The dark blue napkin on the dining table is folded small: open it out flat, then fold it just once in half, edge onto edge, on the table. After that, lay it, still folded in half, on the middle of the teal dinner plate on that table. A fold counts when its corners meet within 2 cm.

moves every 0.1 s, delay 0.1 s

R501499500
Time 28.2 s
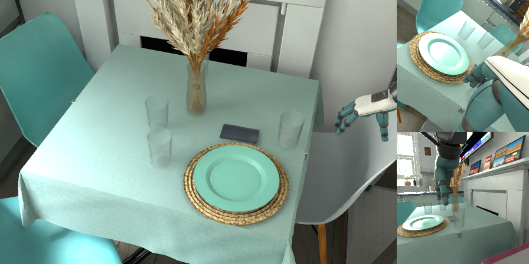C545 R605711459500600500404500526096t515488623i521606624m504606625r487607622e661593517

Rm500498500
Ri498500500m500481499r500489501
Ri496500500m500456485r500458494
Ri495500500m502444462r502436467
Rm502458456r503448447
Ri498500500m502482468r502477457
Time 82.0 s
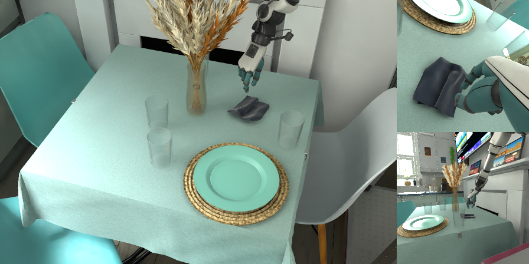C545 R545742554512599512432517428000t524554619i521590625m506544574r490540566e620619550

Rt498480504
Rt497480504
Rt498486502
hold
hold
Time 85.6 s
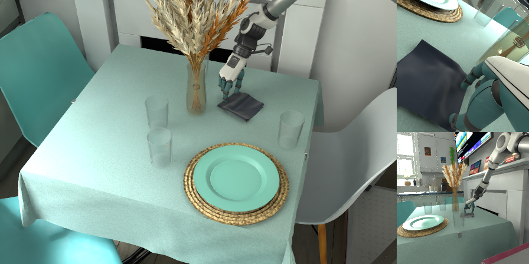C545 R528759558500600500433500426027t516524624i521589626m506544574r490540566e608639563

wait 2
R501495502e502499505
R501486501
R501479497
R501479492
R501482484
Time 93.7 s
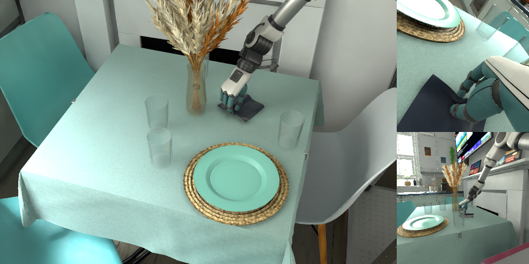C545 R528758538498600498428497431000t521538625i522562624m506544574r490540566e609635559

Ri499487496
Ri499488496
Ri499489496
hold
hold
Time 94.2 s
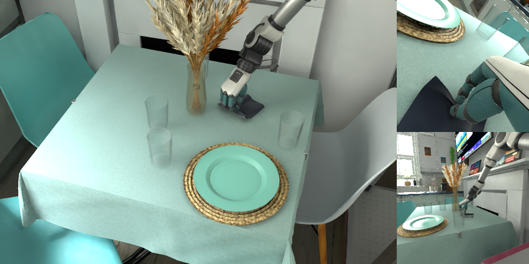C545 R528758537498600498428497431000t521536625i521550621m506544574r490540566e609635559

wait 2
R500492498501498499500
R499483495502496499500
R498478489502492499500
R498479486503488498500
R498481483503484498500
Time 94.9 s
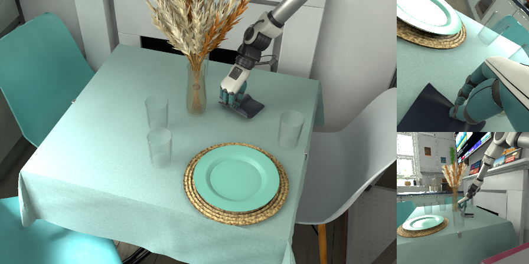C545 R528752535500600500434500425000t521535626i521548620m506544574r490540566e609632551

R499482480503482498500
R500484478503482498500
R499485475502482498500
R499487472502483499500
R500489468502482499500
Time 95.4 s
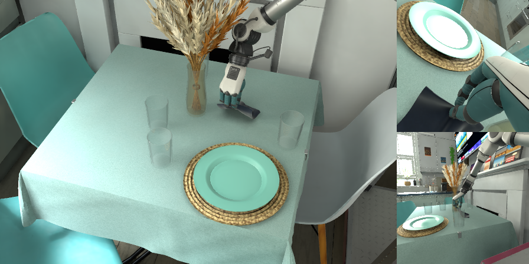C545 R527744523502600505463506407000t521535626i521548620m506544574r490540566e608632541

R500490471502484499500
R500492477502488499500
R501495487501493500500
hold
hold
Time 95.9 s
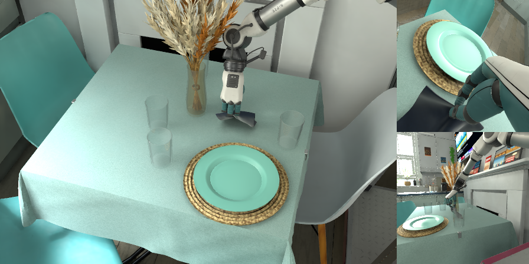C545 R527740512501600509484509402000t521535626i521548620m506544574r490540566e607634535

hold
hold
hold
hold
hold
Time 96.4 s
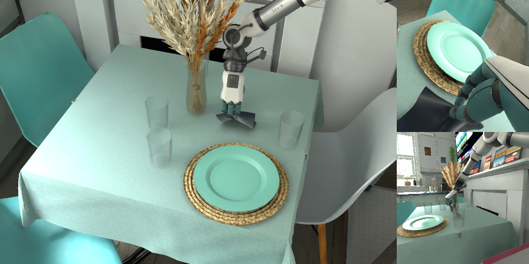C545 R527740512501600509484509402000t521535626i521548620m506544574r490540566e606634535

hold
R506498497500504500500
R511498495500509500500e508488501
R512498494500511500500
R511499495500510500500
R508499497
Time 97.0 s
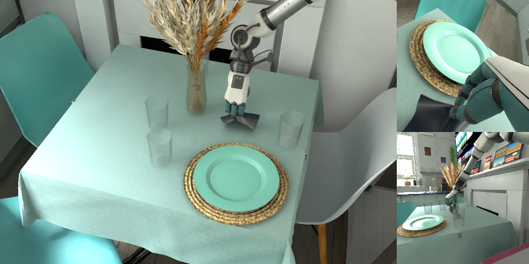C545 R531740510503600508470509405000t521535626i521548620m506544574r490540566e610629535

hold
hold
hold
hold
hold
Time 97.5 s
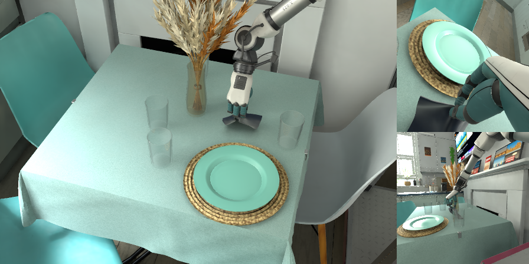C545 R532740510503600508469509405000t521535626i521548620m506544574r490540566e611628535

hold
hold
hold
hold
hold
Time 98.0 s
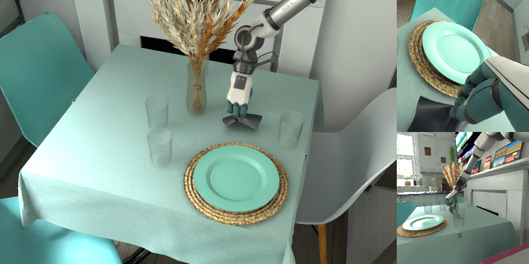C545 R532740510503600508469509405000t521535626i521548620m506544574r490540566e611628534

hold
hold
hold
hold
hold
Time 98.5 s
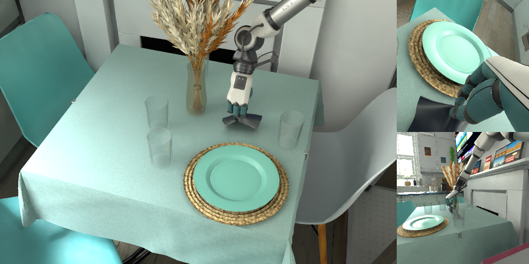C545 R532740510503600508469509405000t521535626i521548620m506544574r490540566e611628534

hold
hold
hold
hold
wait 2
R501498488500501500500
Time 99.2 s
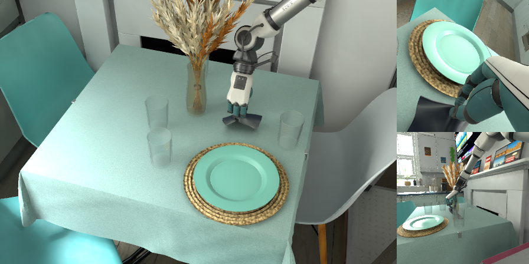C545 R532740510503600508469509405000t521535626i521548620m506544574r490540566e611628534

R501497477500502500500
R501497469500503500500
R500497468
R499496465500501500500
R497495466
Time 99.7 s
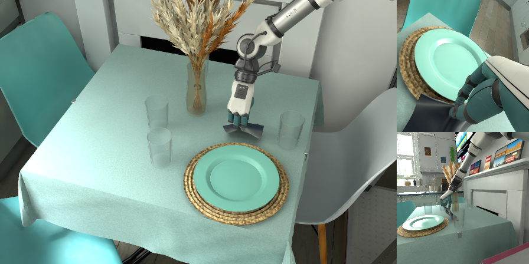C545 R531739494504600508466509406000t521535626i521548620m506544574r490540566e611628525

R496495467
R496495468500500501500e499506486
R495497468
R494500471499499501500
R494503472498498501500
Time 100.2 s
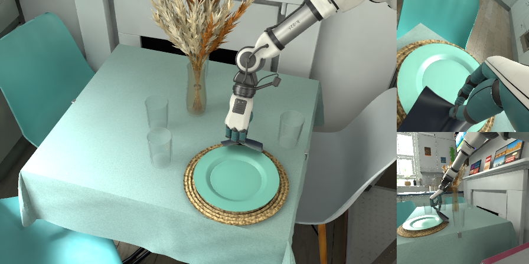C545 R528739477503600508466508406000t521535626i521548620m506544574r490540566e611632517

R494503472497498501500
R494506474
R494508475499499501500
R495511476
R495511479
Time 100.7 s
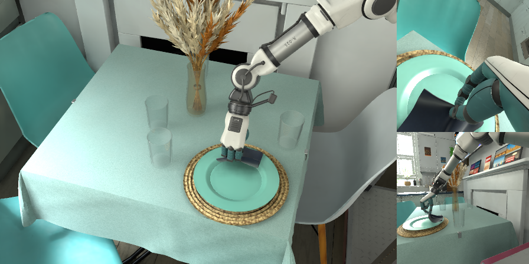C545 R525743463502600505469505405000t521535626i521548620m506544574r490540566e607640509

R495513480
R495514481e492519492
R497513484
R497513487
R498512490
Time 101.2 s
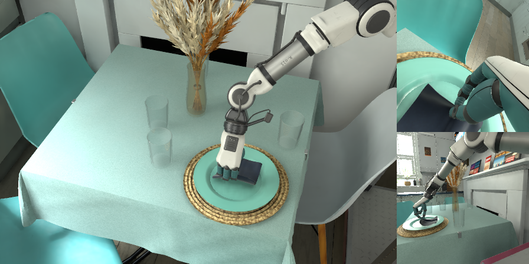C545 R522751454502600505469505405000t521535626i521548620m506544574r490540566e604649504

R499510494
R500505497
hold
R501498500
hold
hold
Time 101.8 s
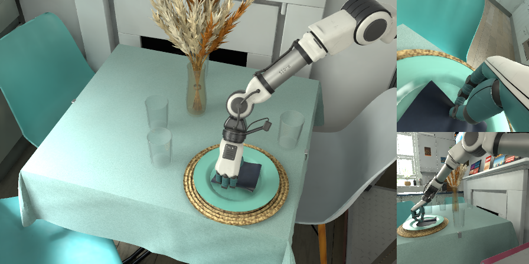C545 R522754452502600505469505405000t521535626i521548620m506544574r490540566e603652503

hold
hold
R501498501
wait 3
R500499498
R500500496
R500500496
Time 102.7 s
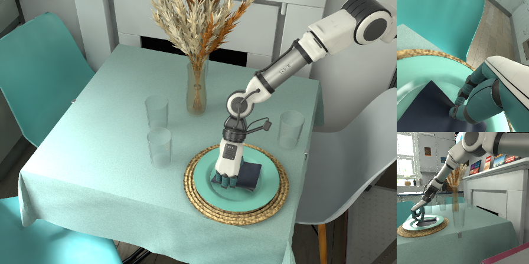C545 R521755452502600505468505405000t521535626i521548620m506544574r490540566e603653503

R500500496
hold
hold
hold
Rt500502499i500514505
Ri499513504
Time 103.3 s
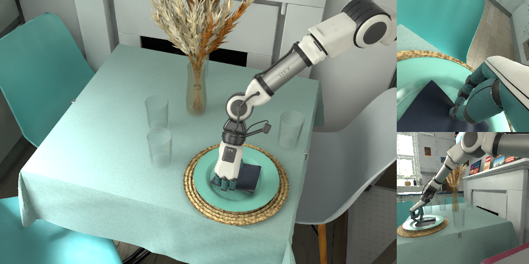C545 R521755450502600505469505405000t521535626i521548620m506544574r490540566e603653502

Rt500502499i499513503
Ri500511502
Ri501511501
hold
hold
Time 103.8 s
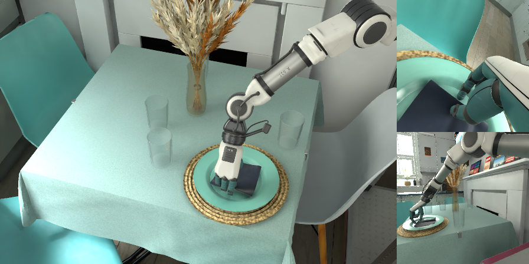C545 R521755450502600505469505405004t521537625i521569625m506544574r490540566e603653502

hold
hold
R500497498493500502500
R499495495486500505500
R499492496484500505500
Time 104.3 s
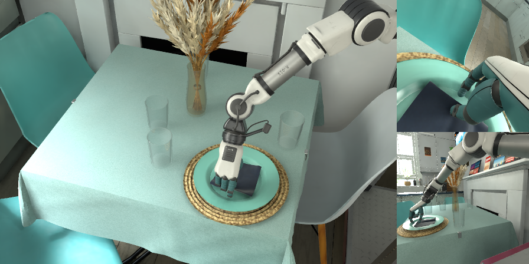C545 R521755449498600495468495405005t521537625i521571625m506544574r490540566e602653508

R500488496486500504500
R500480498491500503500
R501473499e504487509
R504472503500501500500e508481504
R508474512502503499500e511476504
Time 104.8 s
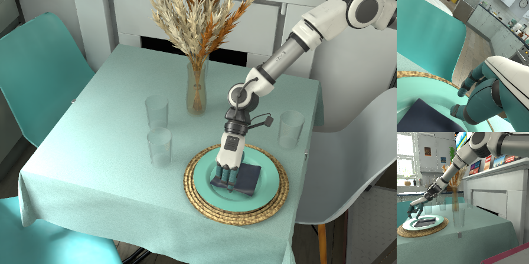C545 R521744448494598482468481407005t521537625i521571625m506544574r490540566e602647517

R516477523504506498500e516467508
R522480531506508497500e520462510
R525479536506509497500
R526480536506509497500
R525480536506509496500
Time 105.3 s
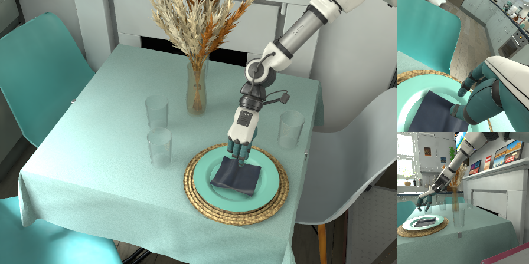C545 R532733465496600492455491411005t521537625i521571625m506544574r490540566e614626522

R523482533506508496500
R519485526505506497500
R514489518504505498500
R507494509
R503497503
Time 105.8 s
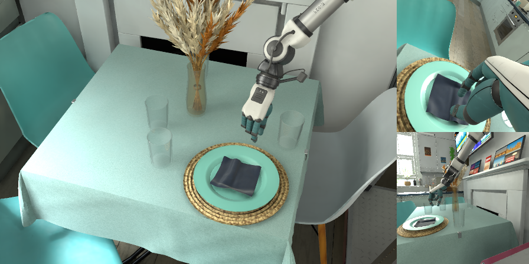C545 R540727477500600499445499417005t521537625i521571625m506544574r490540566e624615523

R501499501501500500500
hold
R500499501t495488500i495500500
R496504507498501502500t494472500i494513500
R492509515496501503500t495462500i495525501
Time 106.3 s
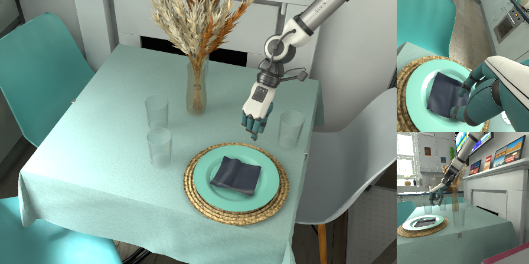C545 R539728479499600499444498417017t517526625i517574625m506544574r490540566e623616524

R489513522494501504500t498465499i498529499
R487515525493502505500t500475498i500520498e482516544
R486516526493503505500t500486498i500511498
R486516526492502506500
R486516526492502506500
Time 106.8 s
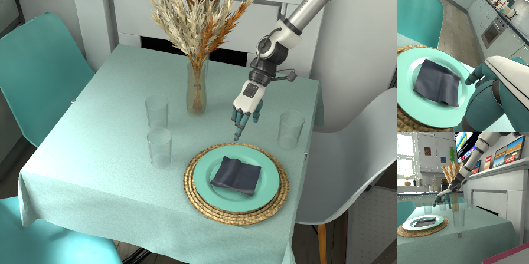C545 R532737491490599487443484420072t515488623i515605624m506544574r490540566e614624545

R486516527493502505500
R486515525493502505500
R487516525493502505500
R489513521494502505500
R491510516495502504500
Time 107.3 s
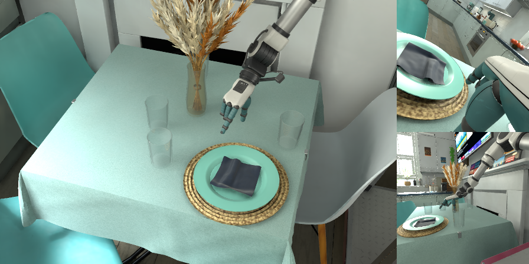C545 R524745504481595475442469425072t515487623i515606624m506544574r490540566e609637564

R496505507
hold
hold
R501498500
hold
hold
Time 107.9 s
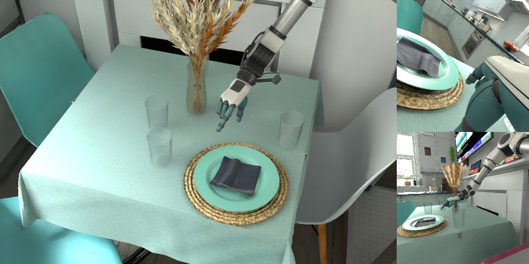C545 R522747507479594473442466426072t515487623i515606624m506544574r490540566e608639567

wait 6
R506493503501501499500
R512488508502501498500
R518482513503502497500
R521479515504503497500
R523477517505503497500
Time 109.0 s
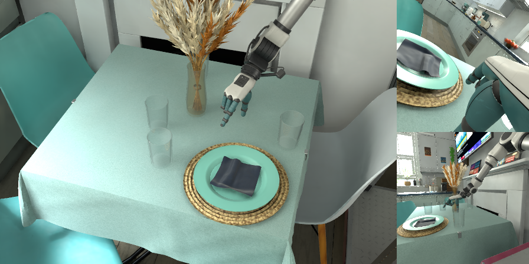C545 R528742511481595477439470427072t515487623i515606624m506544574r490540566e615630567

R524476517505503496500
R523477517504502495500
R522479515504502496500
R517483512504502497500
R512487508
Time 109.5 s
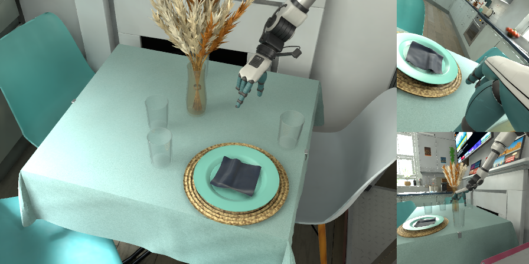C545 R540730521486598485433480428072t515487623i515606624m506544574r490540566e627615562

R507493504501501498500
R503497501
hold
hold
hold
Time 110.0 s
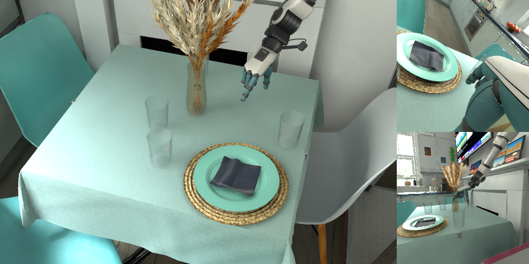C545 R542728522488598487432483429072t515487623i515606624m506544574r490540566e629613561

hold
hold
R501499498
hold
hold
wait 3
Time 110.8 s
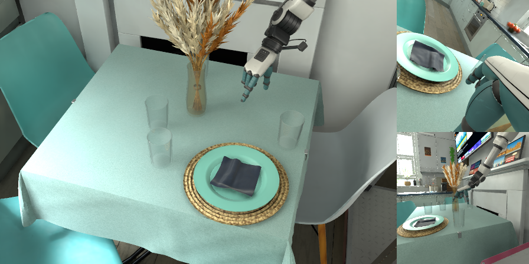C545 R542728522488598487432483429072t515487623i515606624m506544574r490540566e629613561

hold
hold
hold
hold
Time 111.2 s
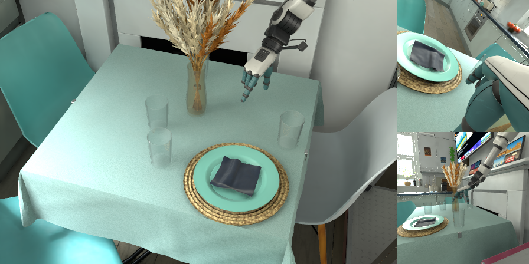C545 R542728522488598487432483429072t515487623i515606624m506544574r490540566e629613561

hold
hold
hold
hold
hold
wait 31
done
